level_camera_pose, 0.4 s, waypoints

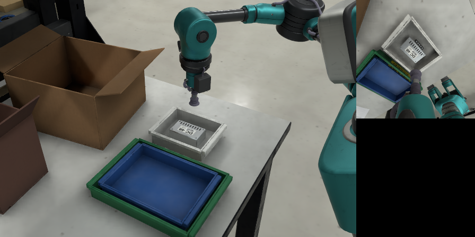R 37 519 749, 0 100 0, 86 0 50, 40. Camera 642, 0 60 80, 100 0 0
R509630437500600500586500550040

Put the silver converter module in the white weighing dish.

R513620435500600500586500550040
